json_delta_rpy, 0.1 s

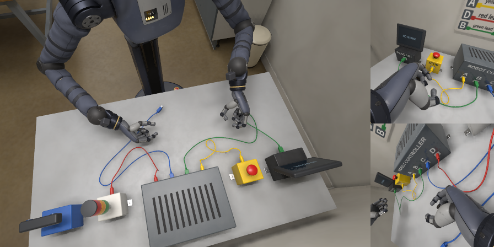R 413 -218 87, 22 96 -17, 78 -28 -57, 15, tips 15 26 124, 15 68 125, 6 44 74, -10 40 66, -21 39 60. L 575 43 133, 18 -67 -72, -97 -26 0, 14, tips 17 -27 106, 17 -68 108, 6 -44 74, -10 -40 66, -21 -40 59. Base. Camera 710 -274 826, -31 23 -92, 55 84 2

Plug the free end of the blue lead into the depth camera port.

{"right": {"position": {"x": -7.3, "y": 3.0, "z": -0.4}, "rotation": {"roll": -2.3, "pitch": -1.9, "yaw": 2.6}}}
